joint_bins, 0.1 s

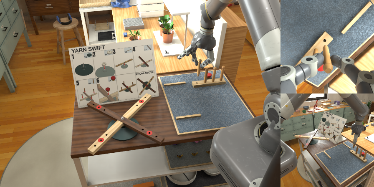R joints 8 48 -10 83 -1 55 -63, 694 -147 154, 6 3 -100, 90 43 7, 9, tips 0 -18 176, 30 106 171, 0 15 178, -30 96 175. Torso joints 855. Base. Camera -243 525 885, 73 -26 -64, -37 -93 -4

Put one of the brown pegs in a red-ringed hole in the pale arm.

127 126 128 131 128 126 129 0 128 128 128 128 128 128 128 128 128 128 128 128 128 128 128 128
